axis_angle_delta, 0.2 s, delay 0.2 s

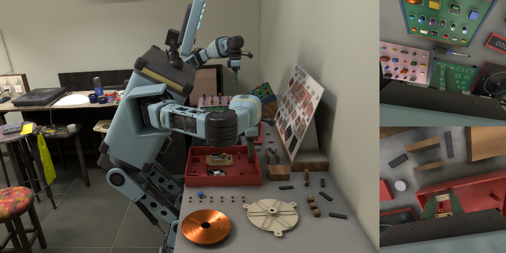R 435 -190 52, 1 0 -100, 0 -100 0, 31. L 408 379 197, -1 0 -100, -2 -100 0, 12. Base. Camera 317 -1349 673, -10 91 -39, 99 8 -7

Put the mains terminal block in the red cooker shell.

right position: 0.0 0.0 -1.5; gripper: 0.0
